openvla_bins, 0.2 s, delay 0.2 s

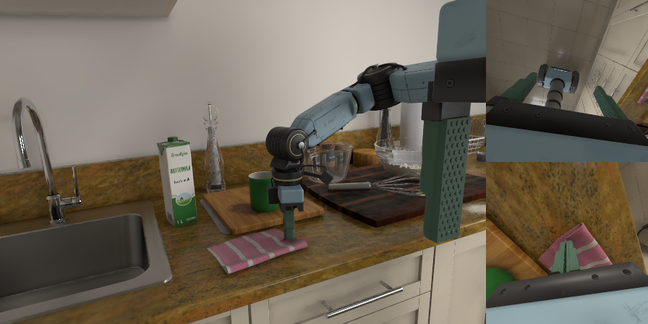R 105 162 708, 6 97 22, 2 22 -97, 1. L 145 47 137, 6 97 22, -36 -19 91, 110. Camera 343, -6 -97 -22

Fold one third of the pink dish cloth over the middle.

127 127 130 128 128 128 68 128 128 128 128 128 128 255
